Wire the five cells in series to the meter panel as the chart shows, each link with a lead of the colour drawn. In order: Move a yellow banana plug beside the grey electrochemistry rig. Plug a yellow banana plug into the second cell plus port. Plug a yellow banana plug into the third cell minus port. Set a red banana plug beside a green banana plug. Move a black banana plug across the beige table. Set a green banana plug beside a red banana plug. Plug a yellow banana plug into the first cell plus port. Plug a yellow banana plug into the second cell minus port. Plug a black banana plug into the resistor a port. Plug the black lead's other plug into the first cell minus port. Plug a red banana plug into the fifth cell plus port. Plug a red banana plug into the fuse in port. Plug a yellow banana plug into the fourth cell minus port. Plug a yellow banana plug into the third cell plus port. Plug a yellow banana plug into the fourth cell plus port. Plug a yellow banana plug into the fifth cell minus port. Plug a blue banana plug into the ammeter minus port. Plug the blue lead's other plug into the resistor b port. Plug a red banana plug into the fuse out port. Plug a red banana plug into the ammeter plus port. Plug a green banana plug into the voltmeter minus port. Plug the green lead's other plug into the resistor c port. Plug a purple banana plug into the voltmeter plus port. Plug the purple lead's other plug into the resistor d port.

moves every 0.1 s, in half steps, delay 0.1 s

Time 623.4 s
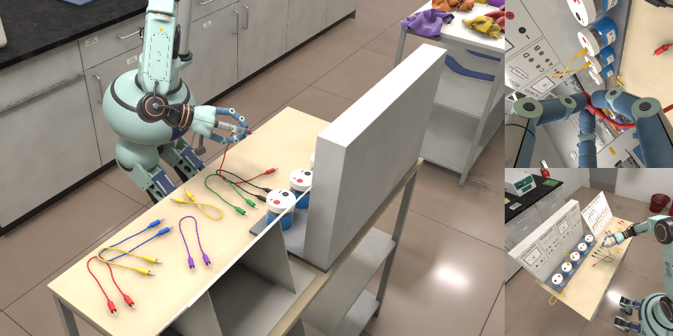C537 R497696546593534514472542586009t500489643i512504645m488505644e442614600

R498468480525516493500
R498464479526514491500
R499460477521514492500
R501458475510510495500
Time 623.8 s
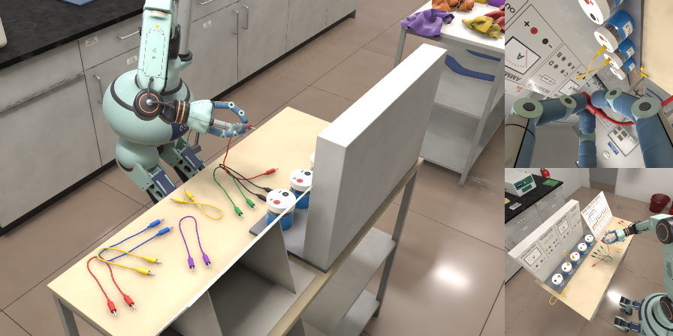C537 R496688541596527509484526595008t500489643i512504644m488505644e441613600

R504458474499504496500
R502466480492500498500
R500478487
R500490494496500499500
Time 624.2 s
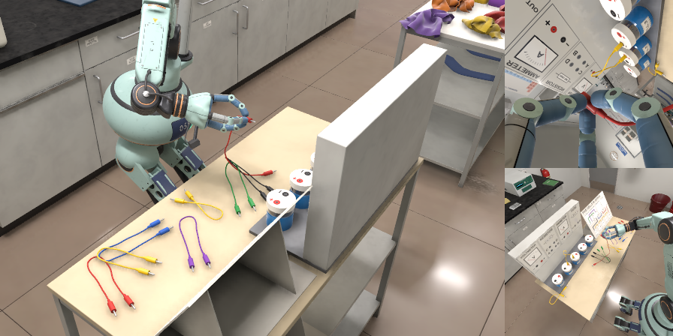C537 R497680537596526507486529595008t500489643i512504644m488505644e441612602

hold
hold
hold
hold
